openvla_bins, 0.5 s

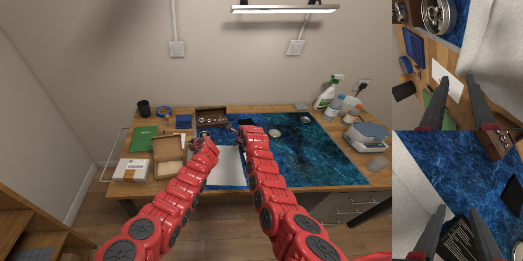R 232 62 975, 2 22 97, 61 -78 17, 40. L -29 83 955, -31 7 95, 24 97 1, 30. Camera 1507, 0 -73 -69

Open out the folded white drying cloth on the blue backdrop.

129 117 118 128 128 128 127 139 111 145 145 161 165 94
